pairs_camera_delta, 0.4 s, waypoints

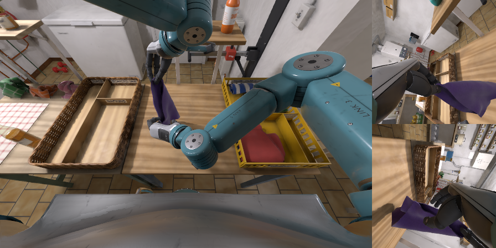R -74 -7 458, 0 -39 92, -100 0 0, 40, tips 15 20 124, 21 74 126, 4 74 125. L -101 -152 414, -32 63 71, 61 71 -35, 0, tips 13 -39 125, 21 -51 126, 4 -50 127. Base. Head 0 57. Camera 582, 0 -54 -84

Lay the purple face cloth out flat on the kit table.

R: position x=+0 y=-5 z=+37 rotation rx=-0.1 ry=+0.1 rz=+0.1 grip=+1 thumb thumb_x=+0 thumb_y=+0 thumb_z=+0 index index_x=+0 index_y=+0 index_z=+0 middle middle_x=+0 middle_y=+0 middle_z=+0 | L: thumb thumb_x=+3 thumb_y=-20 thumb_z=-7 index index_x=-1 index_y=+11 index_z=-5 middle middle_x=+1 middle_y=+7 middle_z=-4 | base forward=+0 left=+0 turn_left=+0.0
